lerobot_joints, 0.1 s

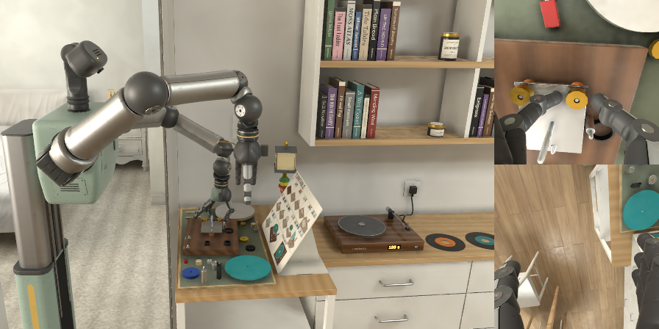R joints 133 25 -121 86 -84 38 52, 571 -198 453, 0 0 -100, 0 100 0, 126, tips 0 -75 145, 23 74 147, 0 74 147, -23 74 147. L joints 77 62 -102 90 -70 -5 -64, 481 424 74, -5 0 -100, 100 -2 -5, 31, tips 0 26 145, 23 -101 131, 0 -24 147, -23 -102 129. Torso joints 830. Base. Camera 519 -1475 954, 4 95 -32, 100 -3 2
{"right_j1.pos": 132.7, "right_j2.pos": 25.3, "right_j3.pos": -121.4, "right_j4.pos": 85.5, "right_j5.pos": -83.6, "right_j6.pos": 38.4, "right_j7.pos": 51.6, "right_grip.pos": 100, "right_thumb_x.pos": 0.0, "right_thumb_y.pos": -75.3, "right_thumb_z.pos": 145.1, "right_index_x.pos": 23.0, "right_index_y.pos": 73.6, "right_index_z.pos": 146.7, "right_middle_x.pos": 0.0, "right_middle_y.pos": 73.6, "right_middle_z.pos": 146.7, "right_ring_x.pos": -23.0, "right_ring_y.pos": 73.6, "right_ring_z.pos": 146.7, "left_j1.pos": 77.5, "left_j2.pos": 61.8, "left_j3.pos": -101.6, "left_j4.pos": 89.5, "left_j5.pos": -69.5, "left_j6.pos": -4.8, "left_j7.pos": -64.0, "left_grip.pos": 25, "left_thumb_x.pos": 0.0, "left_thumb_y.pos": 25.5, "left_thumb_z.pos": 144.9, "left_index_x.pos": 23.0, "left_index_y.pos": -100.9, "left_index_z.pos": 130.8, "left_middle_x.pos": 0.0, "left_middle_y.pos": -23.6, "left_middle_z.pos": 146.5, "left_ring_x.pos": -23.0, "left_ring_y.pos": -102.3, "left_ring_z.pos": 129.1, "t1.pos": 829.8, "forward.pos": 0.0, "left.pos": 0.0, "turn_left.pos": 0.0}

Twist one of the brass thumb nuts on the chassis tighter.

{"right_j1.pos": 132.7, "right_j2.pos": 25.3, "right_j3.pos": -121.4, "right_j4.pos": 85.5, "right_j5.pos": -83.6, "right_j6.pos": 38.4, "right_j7.pos": 51.6, "right_grip.pos": 100, "right_thumb_x.pos": 0.0, "right_thumb_y.pos": -75.3, "right_thumb_z.pos": 145.1, "right_index_x.pos": 23.0, "right_index_y.pos": 73.6, "right_index_z.pos": 146.8, "right_middle_x.pos": 0.0, "right_middle_y.pos": 73.6, "right_middle_z.pos": 146.8, "right_ring_x.pos": -23.0, "right_ring_y.pos": 73.6, "right_ring_z.pos": 146.8, "left_j1.pos": 77.5, "left_j2.pos": 61.9, "left_j3.pos": -101.7, "left_j4.pos": 89.4, "left_j5.pos": -69.5, "left_j6.pos": -4.7, "left_j7.pos": -64.7, "left_grip.pos": 19, "left_thumb_x.pos": 0.0, "left_thumb_y.pos": 21.5, "left_thumb_z.pos": 143.9, "left_index_x.pos": 23.0, "left_index_y.pos": -101.9, "left_index_z.pos": 129.8, "left_middle_x.pos": 0.0, "left_middle_y.pos": -17.6, "left_middle_z.pos": 144.5, "left_ring_x.pos": -23.0, "left_ring_y.pos": -101.3, "left_ring_z.pos": 130.1, "t1.pos": 829.8, "forward.pos": -0.1, "left.pos": 0.0, "turn_left.pos": 0.0}
